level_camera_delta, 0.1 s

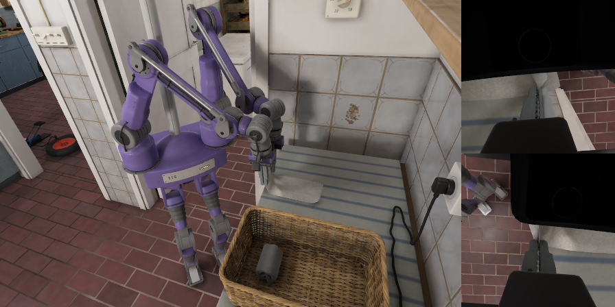R 70 671 748, 7 99 9, 93 -3 -38, 2. L 106 672 823, -1 99 -10, -93 3 37, 2. Camera 715, -5 58 81, 100 8 0

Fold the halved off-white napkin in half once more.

R514479494500500500502 L513480494500500500503
